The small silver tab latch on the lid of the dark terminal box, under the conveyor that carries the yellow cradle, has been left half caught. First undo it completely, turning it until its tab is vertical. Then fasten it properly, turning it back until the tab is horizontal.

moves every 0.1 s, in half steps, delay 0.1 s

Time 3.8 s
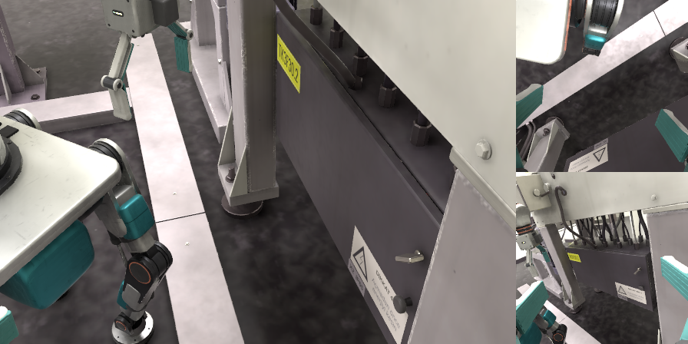C541 R479578294547507588588504452144e375556275 L462613432500600500548500588144e393576471

hold
L502500499500502500500
L505506497502508499500
L512512491505518497500e511506495
L523522484509532494500e520508489
L535530476514548492500e529514484
L547536467518564489500e542518481
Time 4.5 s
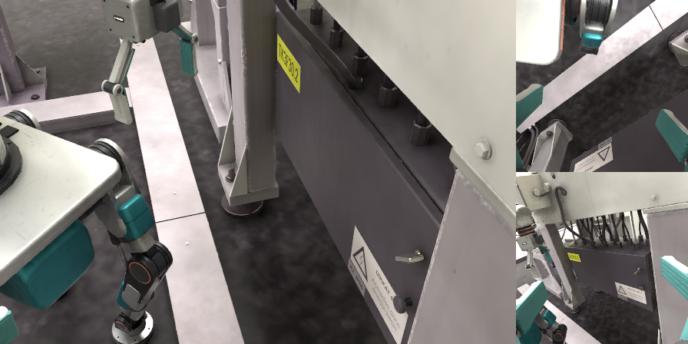C541 R479578294547507588588504452144e375556275 L464615431501600502556497583144e395576471

L559542458524580488500e552520476
L571542448531592484500e559520474
L583542437537604482500e567520470
L595538428544614480500e574520468
L605532419550622479500e580518467
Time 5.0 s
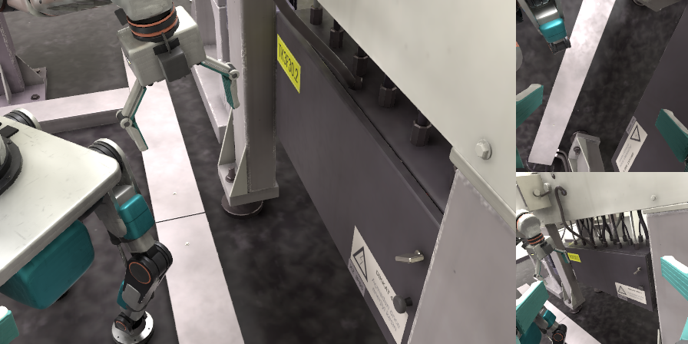C541 R479578294547507588588504452144e375556275 L477623422516597517591479537144e406581465

L611524409558628478500e585514467
L615514402566630476500e588510466
L615506393574630474500e588508466
L612498390580626473500e589504468
L607492389585622469500e586500471
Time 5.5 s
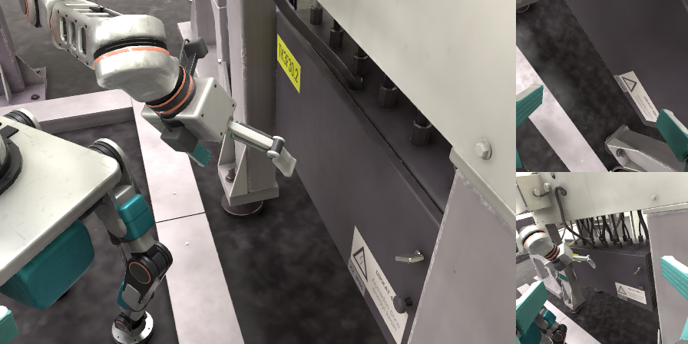C541 R479578294547507588588504452144e375556275 L500628403550582528576473441144e424583457

L602488391587614469500
L590486396587602469500
L580486403585590469500
L570486413579578471500
L559488425571568473500
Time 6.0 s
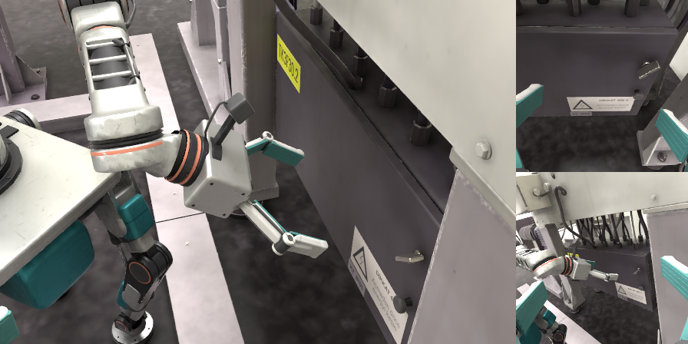C541 R479578294547507588588504452144e375556275 L521626382583553517508520402144e441582450

L548492438560556478500
L537494453549542481500e542492493
L527496468534530487500
L516498481520518491500
hold
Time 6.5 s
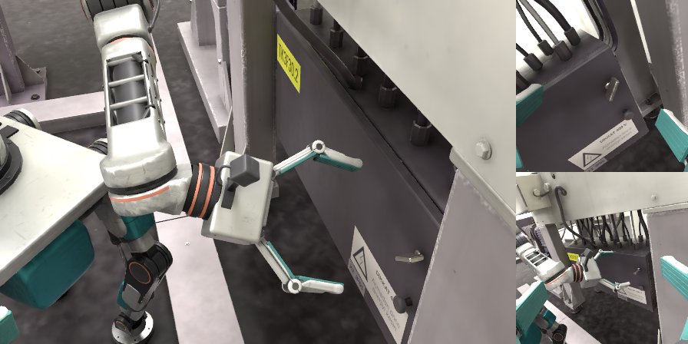C541 R479578294547507588588504452144e375556275 L531624369594534503480561423144e450580447

hold
hold
L516518498499500496460
L532538496500498492460
L548554494501498489460
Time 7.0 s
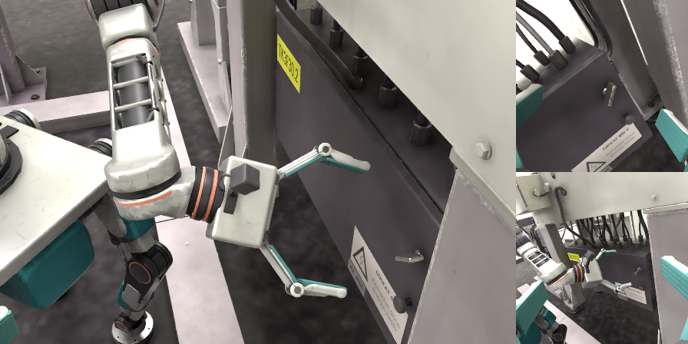C541 R479578294547507588588504452144e375556275 L533625368595532500479564426144e452580447

L556558494499498490460e541470437
L555548496500500492460e549466442
L554534500498500494460e547466450
L544522501499500498460e536472464
L535514501500500500461e527480476
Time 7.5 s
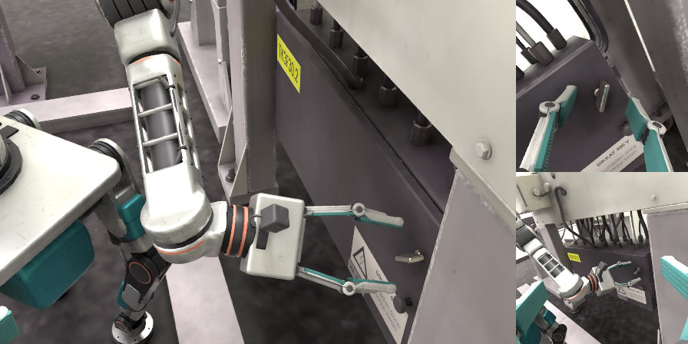C541 R479578294547507588588504452144e375556275 L543635367597524502485566426063e460574435

Le517490487
L510504499
hold
L502500499501500502476
L500500500
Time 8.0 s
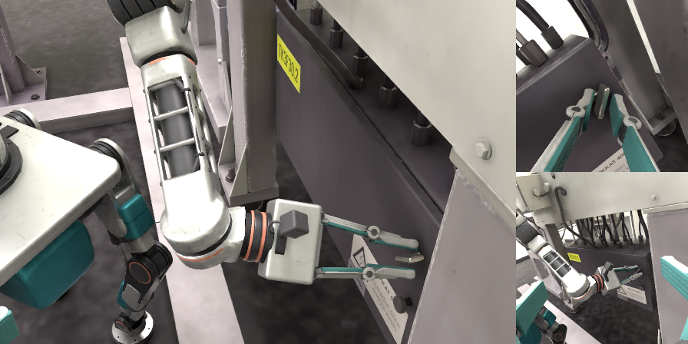C541 R479578294547507588588504452144e375556275 L548637368597524502485566426024e464571431

hold
hold
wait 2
L500500500475494500500
L500500500449488501500
L500500500418480501500e505498503
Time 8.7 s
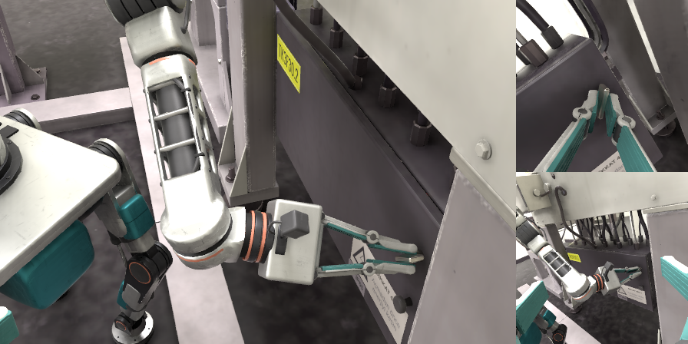C541 R479578294547507588588504452144e375556275 L548637367597524502486564425012e463571431

L502500499401476501500
L502500501405478502500
L504500501422482502500
L504500501449488501500
hold
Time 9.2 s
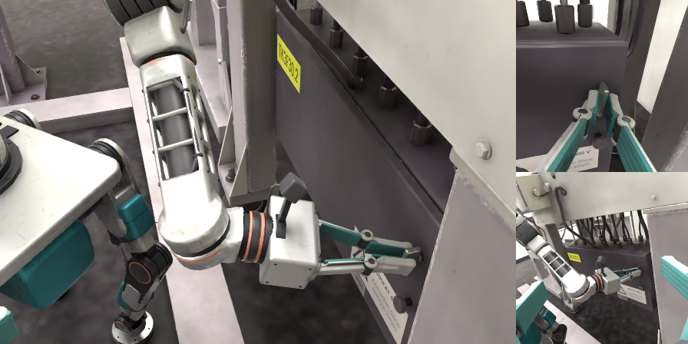C541 R479578294547507588588504452144e375556275 L547637367597524502500510400011e463571431

hold
hold
hold
hold
L506500500525508502500
L506500500554514500500
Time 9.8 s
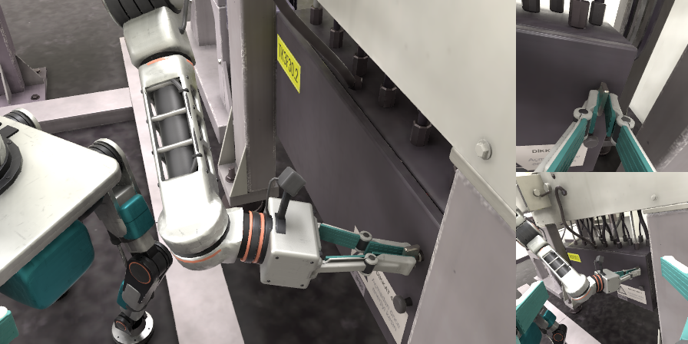C541 R479578294547507588588504452144e375556275 L547637367597524502503498400010e463571431

L506500500585524500500
L506500500607530499500e509498504
L504500501620532500500
L504500501624534499500
L504500499626534500500
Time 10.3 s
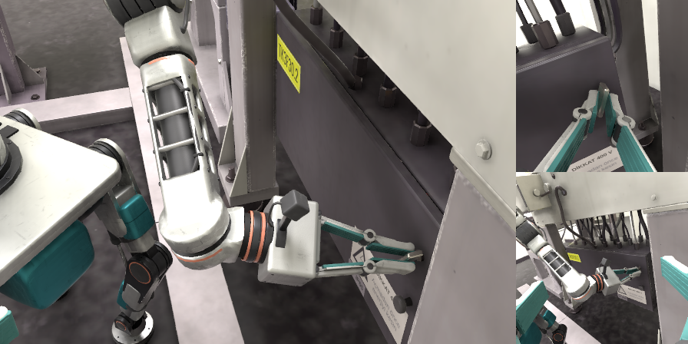C541 R479578294547507588588504452144e375556275 L547637368597524502489552415012e464571431

L502500501622532501500
L504500501608528501500e510498506
L504500501587524500500
L507500502556516500500
L507500502529508501500
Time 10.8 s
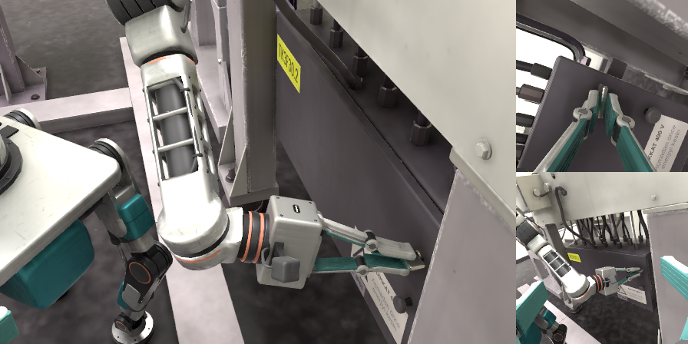C541 R479578294547507588588504452144e375556275 L547637367597524502477596482011e464571431

hold
hold
hold
hold
L509500502502502501522
hold
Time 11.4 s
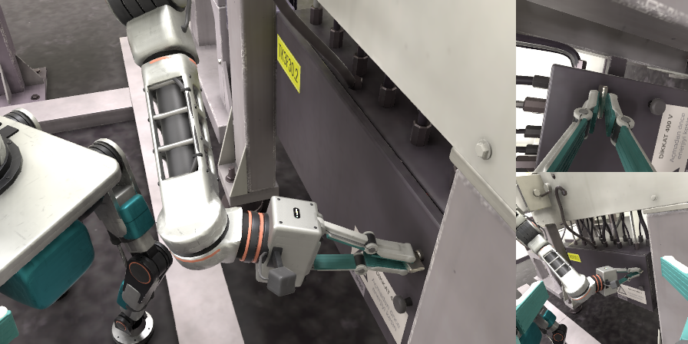C541 R479578294547507588588504452144e375556275 L547637367597524502476597494010e464571431

hold
hold
L500502500500500500500
hold
L485494500500500500538
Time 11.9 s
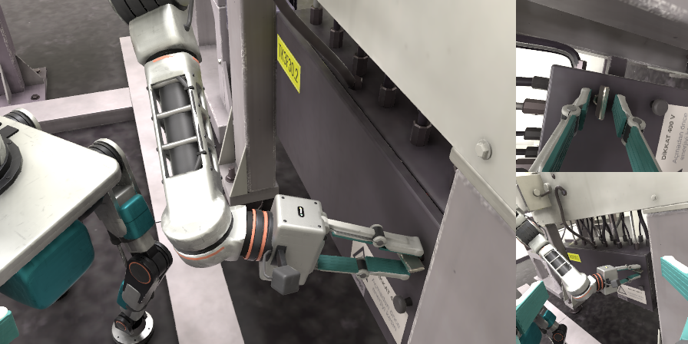C541 R479578294547507588588504452144e375556275 L548637368597524502476597495032e465571432

L465480499
L440460501500500500540
L422440502500500500540
L416424501499500498540
L416418501499500498540e478522551
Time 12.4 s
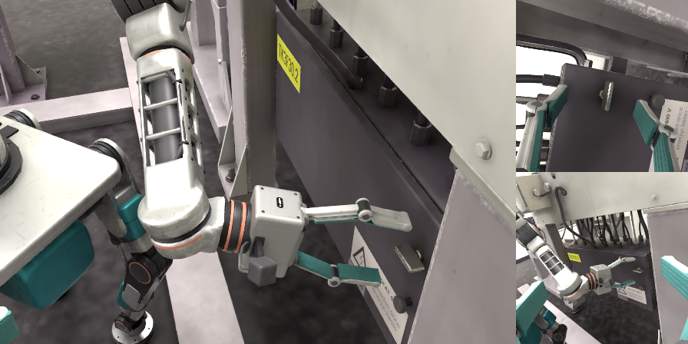C541 R479578294547507588588504452144e375556275 L540631367597525501475597495101e463575439

L432430501501498498521e482514534
L459456500
hold
hold
hold
